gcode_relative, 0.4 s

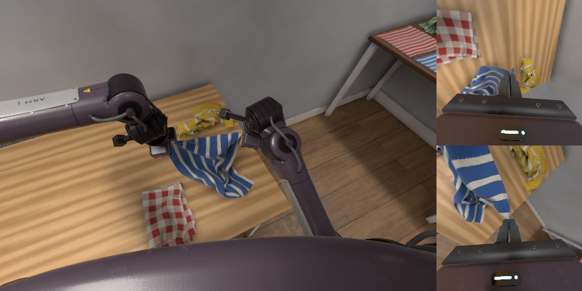R 496 -140 1055, 39 -2 -92, 88 -28 38, 4. L 494 123 1055, 40 0 -92, 91 8 40, 3. Base. Head -6 57. Camera 125 -6 1592, 54 -5 -84, -10 -100 0

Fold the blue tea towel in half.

T1 G91 G1 X8.9 Y2.2 Z63.8 A-5.3 B-8.2 C9.5 S6.3
T2 G91 G1 X8.9 Y12.0 Z64.7 A1.5 B-8.4 C-2.8 S5.8
